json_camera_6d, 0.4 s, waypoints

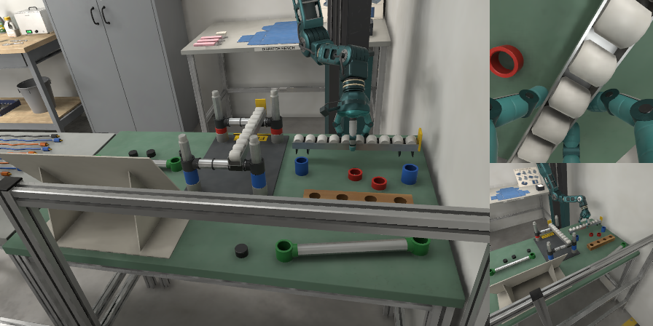R 327 -69 1135, 14 84 52, 24 -54 80, 37, tips 0 -35 153, 20 12 149, -19 11 151. Base. Camera 664, -11 -83 -54
{"arm": {"position": [0.327, -0.069, 1.135], "rotation": [-0.960, -0.017, 0.279, 0.243, -0.542, 0.805], "gripper": 0.037, "thumb": [0.000, -0.035, 0.153], "index": [0.020, 0.012, 0.149], "middle": [-0.019, 0.011, 0.151]}, "base": [0.000, 0.000, 0.000]}

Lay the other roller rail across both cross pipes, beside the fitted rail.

{"arm": {"position": [0.281, -0.114, 1.103], "rotation": [-0.687, -0.067, 0.723, 0.617, -0.579, 0.532], "gripper": 0.023, "thumb": [0.000, -0.014, 0.146], "index": [0.015, 0.003, 0.146], "middle": [-0.009, -0.003, 0.144]}, "base": [0.000, 0.000, 0.000]}
